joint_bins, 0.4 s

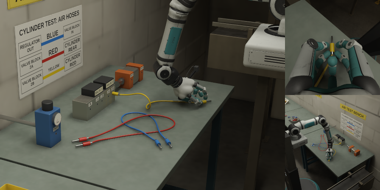R joints 10 77 89 133 -58 131, 403 -219 22, -55 -53 -65, -4 79 -61, 26, tips 0 -28 146, 27 -9 147, 8 11 147, 12 -17 93, -13 -4 147. Torso joints 912. Base. Camera -55 1714 826, 33 -87 -37, -93 -37 3

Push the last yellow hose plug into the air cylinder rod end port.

128 130 126 128 128 128 42 128 128 128 128 128 128 128 128 128 128 128 128 128 128 128 128 128 128 128
